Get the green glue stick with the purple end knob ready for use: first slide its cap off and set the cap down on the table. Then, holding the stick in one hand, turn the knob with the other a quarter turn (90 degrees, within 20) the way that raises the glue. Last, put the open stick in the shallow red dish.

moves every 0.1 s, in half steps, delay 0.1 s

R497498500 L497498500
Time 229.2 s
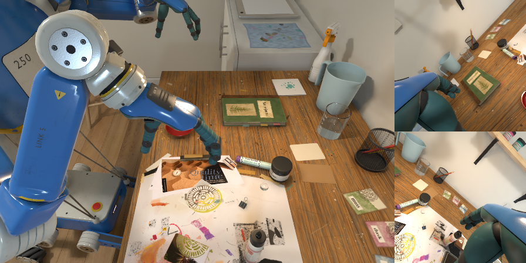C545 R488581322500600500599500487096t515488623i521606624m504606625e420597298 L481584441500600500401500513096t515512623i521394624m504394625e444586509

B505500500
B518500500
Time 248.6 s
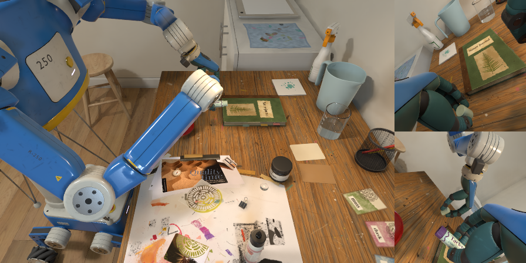C545 R508621402518595527513471595014t516532624i522561625m505562624e439617325 L503637442496600497406495467013t514466624i524438625m507439625e449592514

R514496485509518522500 L496536501506496492500
R506498489505512514500 L497522500504498496500
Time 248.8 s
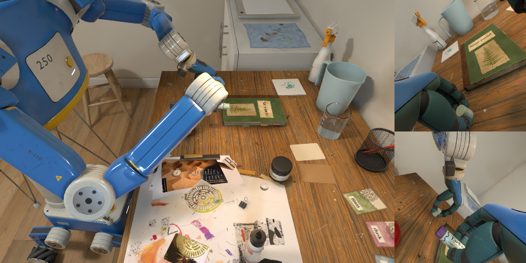C545 R510621401513595529521469593014t516532624i522561625m505562624e439617325 L502641443500600499406499465013t514466624i524438625m507439625e449593513

L497508497
R499496499501502501500
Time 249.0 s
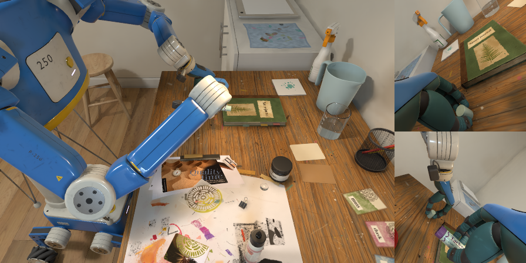C545 R511621400508595530527469591014t516532624i522561625m505562624e439617325 L502644443501600501407502465013t514466624i524438625m507439625e449595513

R499496499
R499498499500500500500
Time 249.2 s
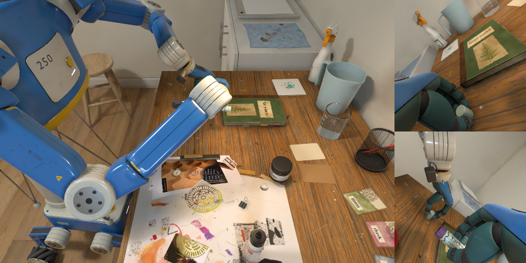C545 R511621400508595530528469591014t516532624i522561625m505562624e439617325 L502644443502600501407502464013t515466624i524438625m507439625e449595513

hold
Lt502488496m499505498
R500496497501502504500 Lt501494498i499503499m500503499
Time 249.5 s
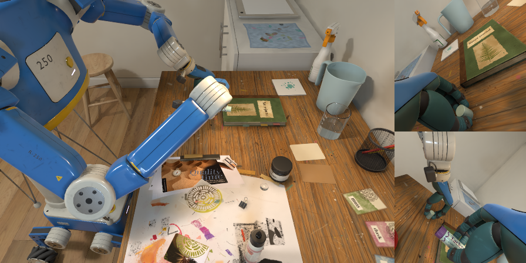C545 R511621400508595530528469591014t516532624i522561625m505562624e439617325 L502644443501600501407502465013t514466624i524438625m507439625e449595513

R506496492506508513500 L500496500t500501500i500501500m501500500
R509496486509514522500 L500494500t500502500i500498500m501498500
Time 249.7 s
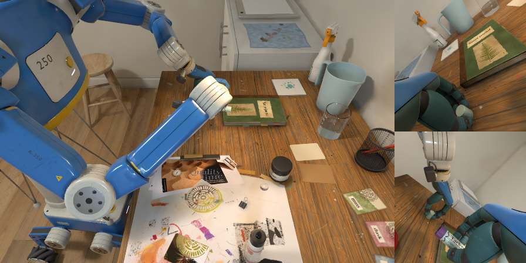C545 R511621400506595531530469590014t516532624i522561625m505562624e439617325 L502644443501600501406502465013t515467624i524438625m506439625e449595513

R512498484508518525500 Lt500504500i500496500m500496500
R514496482510520526500 L497482500497498497500t500510500i500489500m500489500
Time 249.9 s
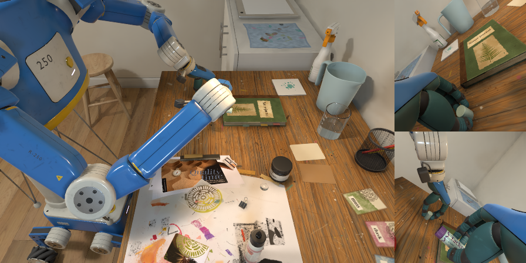C545 R512621399501594533535468588014t516532624i522561625m505562624e439617325 L503644443501600501406502465016t514469624i524438625m507438625e449595513

R514496482510520526500 L496460501493498493500t500516500i500484500m499485500
R512498484510520526500 L495442494488496487500t501512500i500489500m500489500
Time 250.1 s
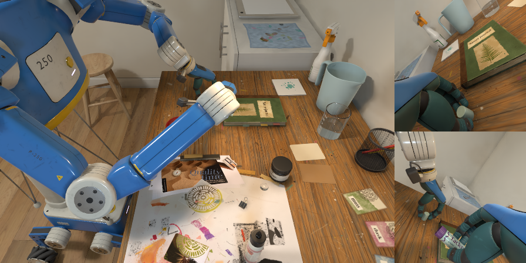C545 R513621397495593536544469584014t516532624i522561625m505562624e440616326 L503642443502600500407502464022t514471624i524434625m507434625e449594513

R512498484510520526500 L493434483480494480500i500495500
R511498482510520526500 L491436468474494477500
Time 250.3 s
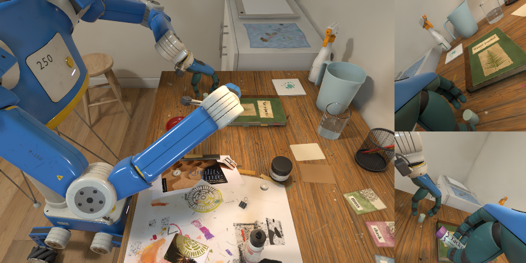C545 R514621396489591540553471580014t516532624i522561625m505562624e440616326 L502637443506600496407504463042t515482624i524423625m506425625e448593515

R511498482510518526500 L491444460473494476500e499504499
R511498482508518525500 L492450454473494476500
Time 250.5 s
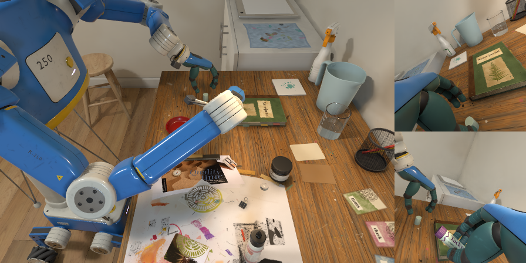C545 R516621394483588544561474575014t516532624i522561625m505562624e440616326 L502630439514598487409508460045t515483624i524423625m507424625e447593515

R511498485509516522500 L492456451475494474500
R506496489505512514500 L490460450476492476500
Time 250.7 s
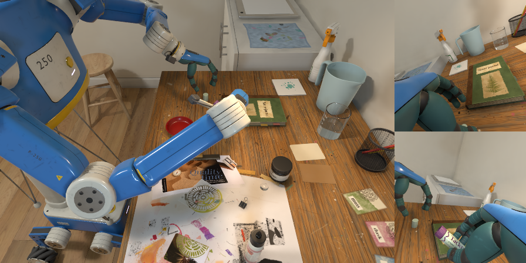C545 R517621393478585549568477570014t516532624i522561625m505562624e440616326 L502625434523595478410512457045t515483624i524423625m507424625e448594515

R502496496502506506500 L489462448474492477500
L489462448473494476500
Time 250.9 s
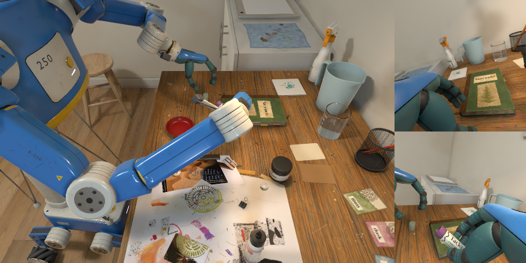C545 R518620392475582552572480566014t516532624i522561625m505562624e440616326 L501621429532590471413516454045t515484624i524423625m507424625e448597512

L489464448473494476500
L493466447475492474500e512534460
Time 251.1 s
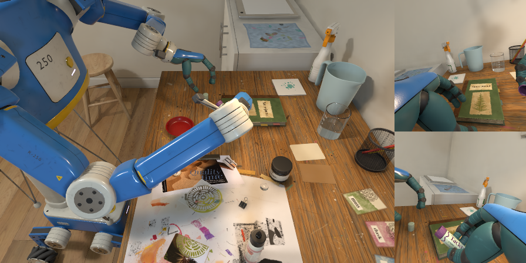C545 R518620392475582552573480565014t516532624i522561625m505562624e440616326 L501617424540584463415518450045t515484624i524423625m507424625e449601509

L495470446475492474500e513532457
L498472446475494474500e510532457
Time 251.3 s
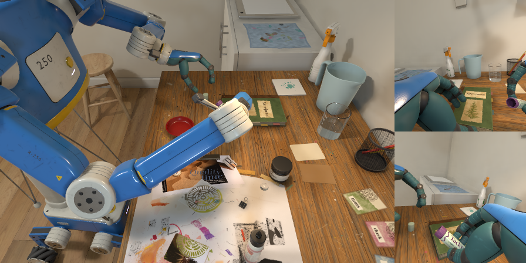C545 R518620392476582552573480565014t516532624i522561625m505562624e440616326 L500613417550574456420522445045t515484624i524423625m507424625e451606503

L500476446473494476500e506534455
L507488454476494479500e502532460
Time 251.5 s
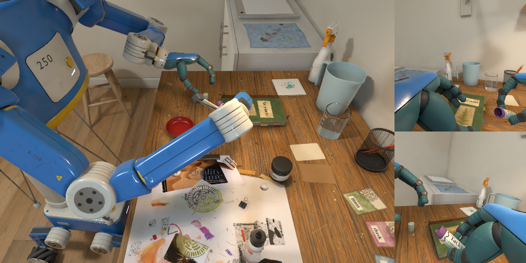C545 R518620392476582552573480565014t516532624i522561625m505562624e440616326 L500610412556568452422523442045t515484624i524423625m507424625e451608500

L517506461481496482500e498526470
L517514474489498488500e495518483
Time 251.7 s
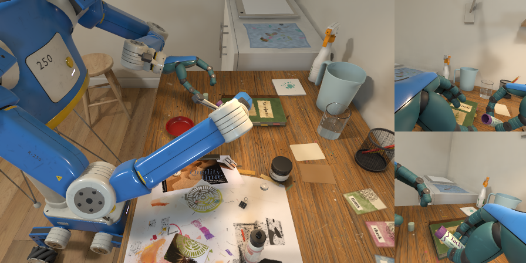C545 R518620392476582552573480565014t516532624i522561625m505562624e440616326 L501609407562558447425523438045t515484624i524423625m507424625e451611496

L509508489495498494500e496508493
hold
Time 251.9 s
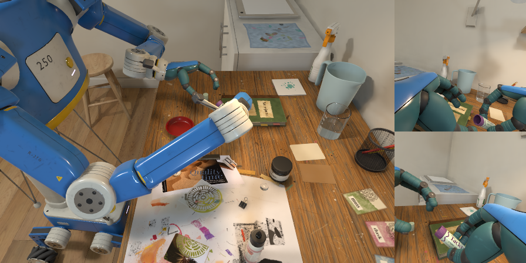C545 R518620392476582552573480565014t516532624i522561625m505562624e440616326 L504610404565553446427524436045t515484624i524423625m507424625e451613493

hold
hold
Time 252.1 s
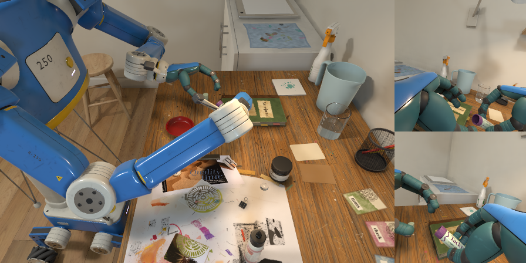C545 R518620392476582552573480565014t516532624i522561625m505562624e440616326 L504611404566552446427524436045t515484624i524423625m507424625e451613493

L513506488500502503500t500495500i500505500m500504500
L528514478502504506500t500496500i500501500m500501500
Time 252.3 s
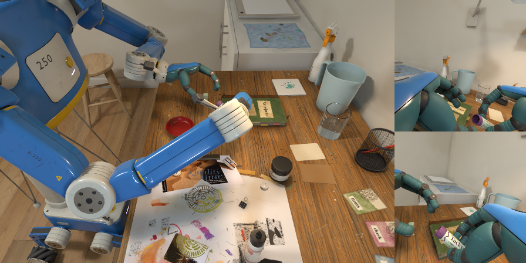C545 R518620392476582552573480565014t516532624i522561625m505562624e440616326 L504611404565552445427524436045t515483624i524423625m507424625e451613493

L528518475t500496500i500504500m500504500
L521516479t500496500i500501500m500501500
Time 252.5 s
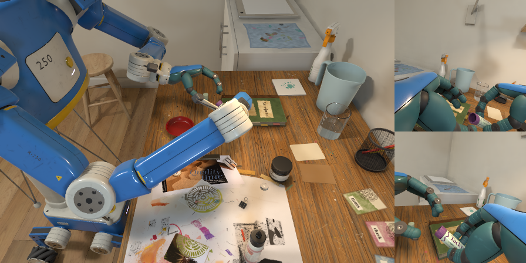C545 R518620392476582552573480565014t516532624i522561625m505562624e440616326 L507612402564554445426523437040t515481624i524426625m507426625e452613492

L511508488t500499500i500502500m500502500
Lt500496500i500502500m500501500
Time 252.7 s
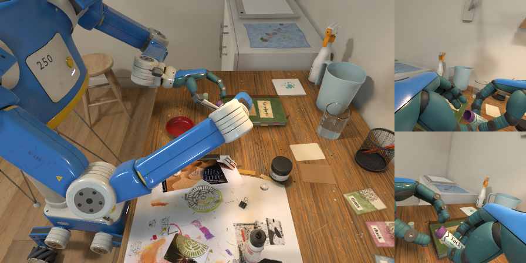C545 R518620392476582552573480565014t516532624i522561625m505562624e440616326 L509615399563555445426523437037t516479624i524427625m507427625e452614490

Lt500501500i500499500m500499500
Lt500496500i500502500m500502500
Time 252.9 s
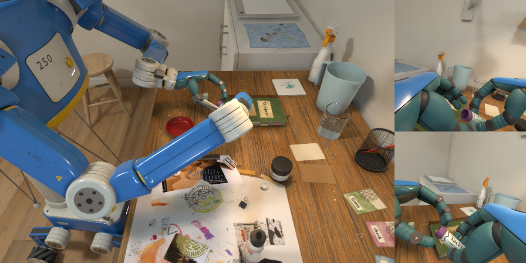C545 R518620392476582552573480565014t516532624i522561625m505562624e440616326 L510615399563554445426523437035t516477624i524427625m507427625e452614489

Lt499502500i500500501m500500501
L500500500t500489500i500511500m500511500
L503502497t500489500i500512500m500512500
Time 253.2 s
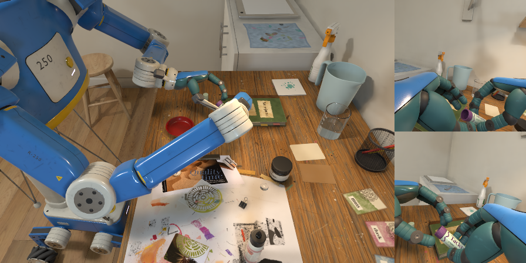C545 R518620392476582552573480565014t516532624i522561625m505562624e440616326 L510615399563554445426523437034t515477624i524428626m507428625e452614489

Lt500489500i500510500m500512500
L500498497t500497500i500506500m500505500
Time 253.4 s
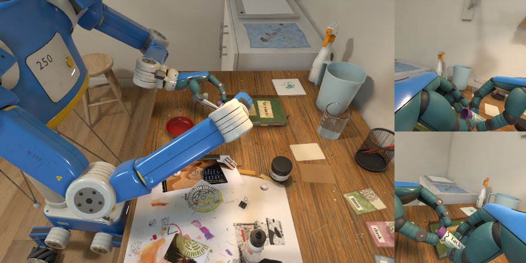C545 R518620392476582552573480565014t516532624i522561625m505562624e440616326 L511616398563555445426523437016t515469624i524437626m507437625e452614489

Rm500497499 Lt500500499i500501499m500500499
Lt500495497i499503498m499501498
